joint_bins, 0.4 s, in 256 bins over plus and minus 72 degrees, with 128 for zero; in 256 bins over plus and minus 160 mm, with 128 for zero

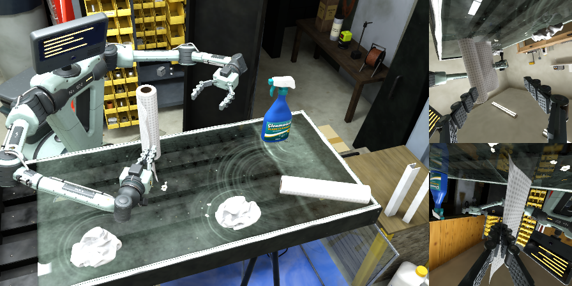R joints 109 53 -119 70 12 92 -99, 560 -188 1038, -27 96 -5, -96 -27 0, 1. L joints 79 46 -59 77 -28 71 -66, 615 90 1074, -5 -99 -12, 100 -5 0, 100. Torso joints 274. Camera 1117 -935 1903, -31 68 -67, 89 45 4

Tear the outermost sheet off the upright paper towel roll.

126 127 126 114 130 138 128 0 131 115 127 118 130 144 124 221 129
